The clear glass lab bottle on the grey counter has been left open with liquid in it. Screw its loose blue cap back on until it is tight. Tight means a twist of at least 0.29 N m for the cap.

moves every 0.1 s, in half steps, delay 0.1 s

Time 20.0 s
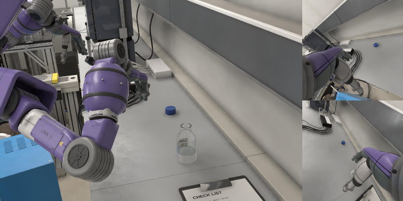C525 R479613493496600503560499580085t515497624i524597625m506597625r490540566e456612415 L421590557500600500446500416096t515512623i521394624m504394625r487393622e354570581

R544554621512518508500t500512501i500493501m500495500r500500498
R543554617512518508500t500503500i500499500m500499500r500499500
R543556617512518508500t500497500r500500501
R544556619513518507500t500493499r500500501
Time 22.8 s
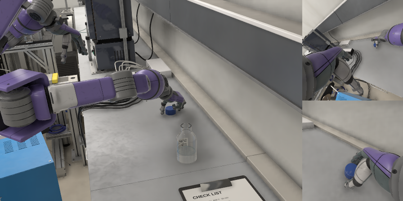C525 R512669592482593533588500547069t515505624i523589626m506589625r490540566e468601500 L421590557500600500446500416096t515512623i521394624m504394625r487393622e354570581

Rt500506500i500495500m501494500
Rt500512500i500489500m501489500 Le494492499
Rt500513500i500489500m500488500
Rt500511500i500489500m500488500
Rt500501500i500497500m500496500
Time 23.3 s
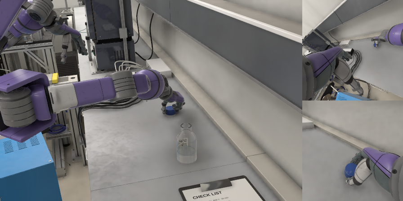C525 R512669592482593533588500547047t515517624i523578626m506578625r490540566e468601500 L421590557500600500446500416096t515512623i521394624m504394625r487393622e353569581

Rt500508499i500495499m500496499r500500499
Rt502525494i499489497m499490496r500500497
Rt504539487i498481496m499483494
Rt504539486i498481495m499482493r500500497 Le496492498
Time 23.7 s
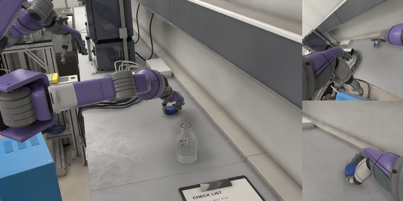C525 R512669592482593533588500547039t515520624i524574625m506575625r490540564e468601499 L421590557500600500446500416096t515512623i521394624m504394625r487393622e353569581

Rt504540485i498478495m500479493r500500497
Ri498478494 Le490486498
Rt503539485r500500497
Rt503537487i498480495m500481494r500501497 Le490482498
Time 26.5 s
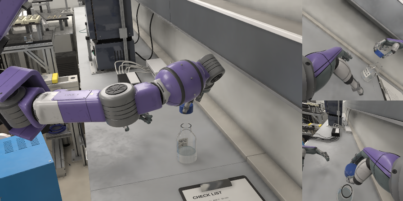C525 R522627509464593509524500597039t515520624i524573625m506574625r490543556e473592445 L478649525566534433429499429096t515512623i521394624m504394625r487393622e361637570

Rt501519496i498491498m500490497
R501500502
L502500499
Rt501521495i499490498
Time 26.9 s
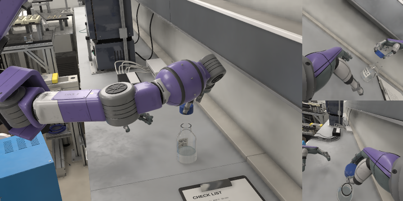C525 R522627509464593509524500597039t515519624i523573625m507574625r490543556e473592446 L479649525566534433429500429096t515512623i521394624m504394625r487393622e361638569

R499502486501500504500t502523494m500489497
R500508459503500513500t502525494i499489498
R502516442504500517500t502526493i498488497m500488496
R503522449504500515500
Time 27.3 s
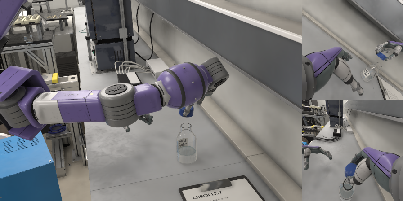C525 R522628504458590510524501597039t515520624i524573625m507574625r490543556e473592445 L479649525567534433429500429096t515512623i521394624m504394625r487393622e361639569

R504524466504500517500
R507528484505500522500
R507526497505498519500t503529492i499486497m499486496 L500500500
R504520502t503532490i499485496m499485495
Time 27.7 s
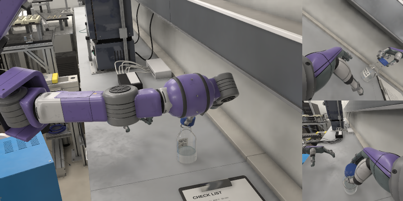C525 R523633498447584513524500597039t515520624i523573625m507574625r490543556e474595449 L479649525567534433429500429096t515512623i521394624m504394625r487393622e361639569

R497512503500500503500t503535489i498483496m499483495
R493506501t502528492i498487497m500487496
R491504502497500493500t502525494i498488498m500488497
R491500502495500481500t502524494i499489498
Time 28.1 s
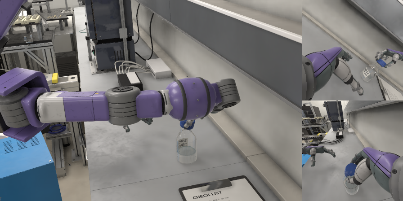C525 R522635498445582513524500597039t515520624i523573625m506574625r490543556e475596453 L479649525566534433429500429096t515512623i521394624m504394625r487393622e361639569

R488500502493500472500t502523494m500489497
R488500502492500468500t502526493i499487497m500487496
R493500503495496471500t501522495i498489498m500489497
R495500504498488478500
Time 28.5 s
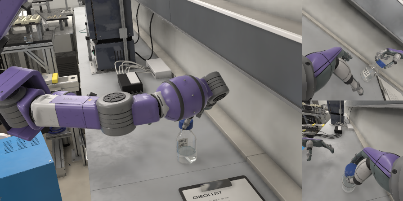C525 R520636498464593508523501597039t515520624i524573625m506574625r490543556e470596437 L479649525566534433429500429096t515512623i521394624m504394625r487393622e361639569

R500504503498480488500
R501506502499474496500
R501504502500478500500
hold
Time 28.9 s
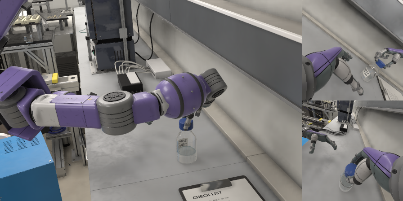C525 R521637498468595502509501600039t515520624i523573625m506574625r490543556e471595440 L479649525566534433429500429096t515512623i521394624m504394625r487393622e361639569

hold
hold
R500506500t502523495
R500512500
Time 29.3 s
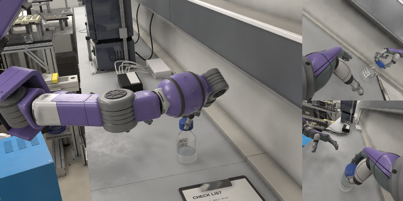C525 R521637498468595502506500600039t515520624i523573625m506574625r490543556e472595442 L479649525566534433429500429096t515512623i521394624m504394625r487393622e361639569

R500514500
R500512500
R500506500500508500500
R502506499500522500500t501526493i499488497m500488496
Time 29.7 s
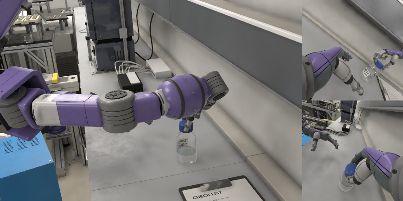C525 R520639498468595502507500600039t516520624i523573625m506574625r490543556e472595442 L479649525566534433429500429096t515512623i521394624m504394625r487393622e361639569

R500506497500556500500t502529492i499486497m500486496
R499508493499590498500t502532490i499485496m499485495
R497506490500604500500t502533489i498484496m499484495
R497506493502600499500
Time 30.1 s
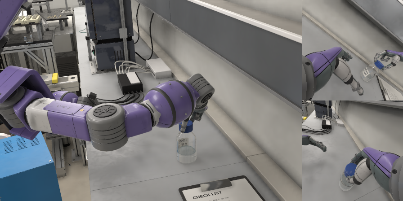C525 R520639498474595517557501582038t515520624i524573625m506574625r490543556e463601424 L478649525566534433429500429096t515512623i521394624m504394625r487393622e361639569

R496506495500598500500t502532490
R495506497500594500500
R496506498500594500500t502530491i498485497m500484496e486518486
R494508499500600500500t503529492i498486497m500485496e505522509 Le501494502
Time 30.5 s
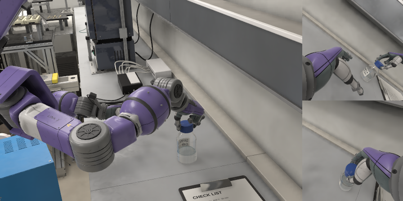C525 R520639498489595529594500535038t515520624i524573625m506575625r490543556e458605416 L479649525566534433429500429096t515512623i521394624m504394625r487393622e361639569

R494508499500608500500t503527492i498487497m499486496e523502532
R494506502500614500500t502526493m499486496
R495506504500620500500i498487497
R495506504498618501500
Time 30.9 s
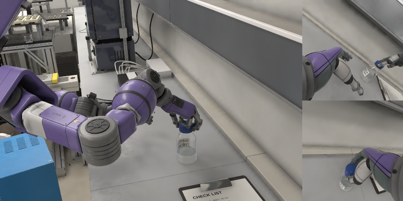C525 R520639498512595530592501461038t515520624i524573625m506575625r490543556e462604422 L479649525567534433429500429096t515512623i521394624m504394625r487393622e361638569

R497506505497620500500t503527493
R497506505497588500500t503527492e535452595
R497506503497542500500e514484550
hold
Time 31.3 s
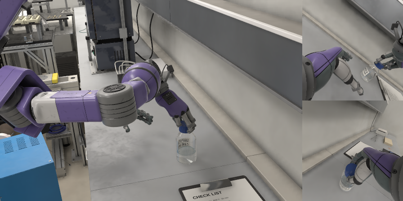C525 R520640499529595514545500411038t515520624i524573625m506575625r490543556e472591443 L478649525566534433429499429096t515512623i521394624m504394625r487393622e361638569

Rt503530491i498485497m499484495
Rt503533489i498484496
R502500499t504540485i498480495m499480493
R502492499t504540484i498479494
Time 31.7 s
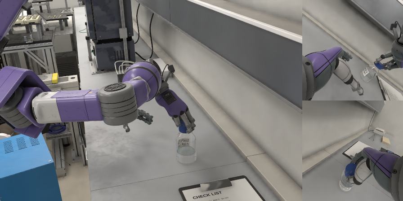C525 R520639499529595514545500410038t515521624i524573625m506574625r490543556e472591444 L479649525567534433429500429096t515512623i521394624m504394625r487393622e361638570

R491486505500498500500t504540485
R474482513502496499500t503532490i498484496m500483495
R455486521502492499500t504534488i497483495m500482494
R443494525500490500500t504538486i497481495m500480493
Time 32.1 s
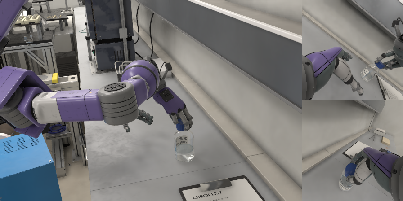C525 R515637501529595515547500412038t515520624i524573625m506574625r490543556e472590444 L479649525566534433429500429096t515512623i521394624m504394625r487393622e361638570

R437496527498488501500t504541484i497479494m500479492
R434496530500488500500 L500502500
R433496531500486500500
R436498528501488502500 L499500498
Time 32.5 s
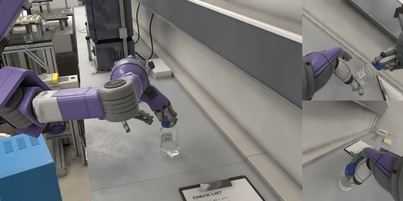C525 R503637506528595517554499416038t515521624i523573625m507574625r490543556e472589445 L479649525566534433429500429096t515512623i521394624m504394625r487393622e361638570

R445502524500490503500 L516508482
R454508519498492501500 L540522457
R472514510500494500500 L555530443e549510433
R488514504e504510505 L556530442e551506429
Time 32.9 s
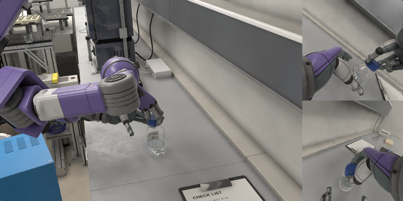C525 R492639511526595519560499420038t515521624i523573625m507574625r490543556e473586450 L485653518566534433429499430096t515512623i521394624m504394625r487393622e367640561

R498510501 L548524451e543502435
L537522463e534506447
L524510478e519502467
Le509502485
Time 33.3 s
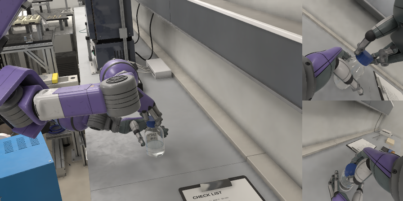C525 R492639512526594520560500420038t515521624i523573625m507574625r490543556e473588450 L493657510566534433429499429096t515512623i521394624m504394625r487393622e374640551

hold
hold
hold
Lt500499500i500501500m500501500r500501500
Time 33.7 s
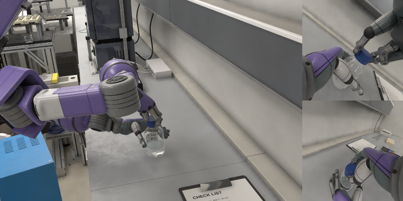C525 R492639512526594520560500420038t515521624i523573625m507574625r490543556e473588450 L493657510566534433429500429096t515512623i521394624m504394625r487393622e374641550

Lt500494501i500506501m500507500r500507500
Lt500489501i500511501m500512500r500512500
Lt500485501i500514501m500512500r500512500
Lt500487500i500512500m500512500r500512500
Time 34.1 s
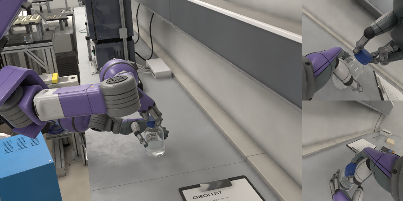C525 R492639512526594520560500420038t515521624i523573625m507574625r490543556e473588450 L493657510566534433429500429086t515504624i521403625m504403625r488402622e374641550

Lt500488500i500511500m500512500r500512500
Lt500487500i500511500m500512500r500512500
Lt500487500i500512500m500499500r500499500
L500500497t500497500i500501500m500501500r500501500
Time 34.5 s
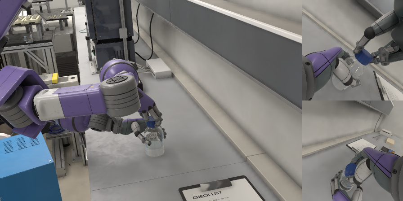C525 R492639512526595520560500420038t515520624i523573625m507574625r490543556e473588450 L493657510567534433429500429061t515491624i521416626m504414626r487414622e374641550

Lt501480498i500508499m500505499r500503500
Lt502465493i499518498m500512499
Lt503457488i499524496m500514498r500506500
R500502500498500501500 Lr501507500
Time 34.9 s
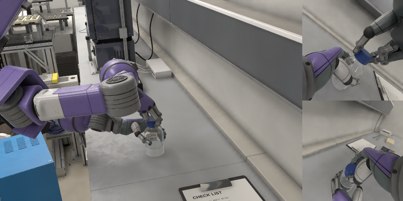C525 R492639512526595520560500420038t515520624i523573625m507574625r490543556e473588450 L493657510566534433429500429057t515487624i521417625m504414625r487412622e374641550

Lt503458487i500526495m500516497
Lt503459488
hold
L500500503i499525496
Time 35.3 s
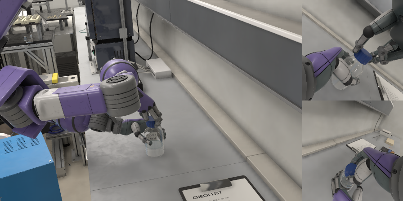C525 R492639512526595519560500420038t516520624i523573625m507574625r490543556e473588450 L494657509567534433429500429055t515486624i521418625m504414625r488413622e374641550

hold
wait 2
R502504499t502528492i499487497m499487496
Rt500507499i500497500m500497500
R502502499500496500500t500499500i500501500m500501500
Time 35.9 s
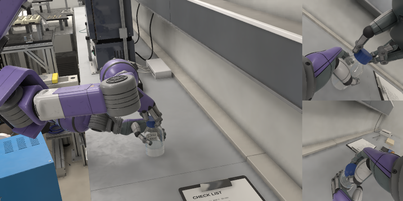C525 R492639512526595519560500420039t516520624i524573625m506574625r490543556e473588450 L494657509566534433429500429055t515486624i521418625m504414625r488413622e374641550

R502500499498482501500t500499500i499502500m500501500
R502500499495450504500t500499500i499502500m500502500
R502500499493418508500t499499500i500503500m500503500
R504500499491400508500t499493499i500506500m500507500r500499502
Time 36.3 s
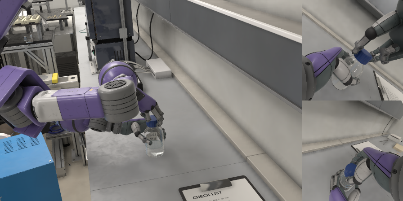C525 R492640512519596522577500436044t517517625i523575625m507576625r490543556e472589445 L494657510566534433429500429055t516486624i521418625m504414625r488413622e374641550

R504500499488394504500t498490499i500509500m500509500r500498506
R504498502488396502500t499493500i500506500m500506500r500497507
R504498502489396499500t500498500m500502500r500498506
R503498500490396498500r500500505e463542448
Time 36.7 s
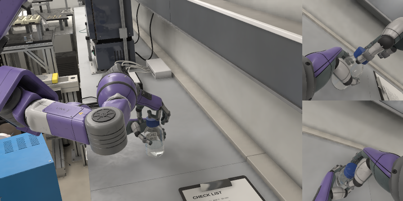C525 R492640512498598520600501505060t515508624i523583625m507584625r490540562e465601427 L494657510566534433429500429055t516486624i521418625m504414625r488413622e374641550

R503498500489394496500e472528461
R504498502491396492500e482514478
R503500503492396491500r500500501
R501498502495396491500
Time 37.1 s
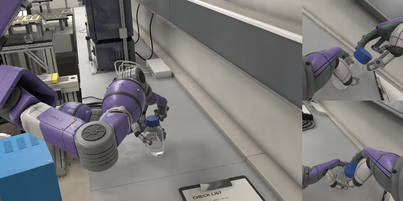C525 R492640511492599507570501572059t515509624i523583625m507584625r490541566e460607419 L494657510567534433429500429055t516486624i521418625m504414625r488413622e374640550

R500498503497396490500
R500498503497394487500
R498500501500404487500
R500500500501438492500
